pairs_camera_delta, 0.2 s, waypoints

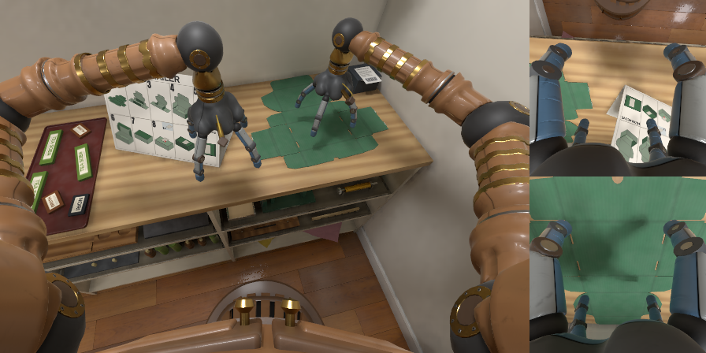R 227 -238 877, 0 54 84, -88 -40 25, 195, tips 0 -110 179, 109 0 179, 0 109 179, -109 0 179. L -117 -83 659, 0 54 84, -48 74 -47, 195, tips 0 110 179, 110 0 179, 0 -110 179, -110 0 179. Base. Head 1 57. Camera 704, 0 -54 -84

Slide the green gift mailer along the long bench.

R: position x=-1 y=-1 z=+2 rotation rx=-0.1 ry=-0.4 rz=-0.7 thumb thumb_x=+0 thumb_y=+0 thumb_z=+0 index index_x=+0 index_y=+0 index_z=+0 middle middle_x=+0 middle_y=+0 middle_z=+0 ring ring_x=+0 ring_y=+0 ring_z=+0 | L: position x=+0 y=+0 z=+1 rotation rx=+0.4 ry=+0.1 rz=-0.8 | base forward=+0 left=+0 turn_left=+0.0
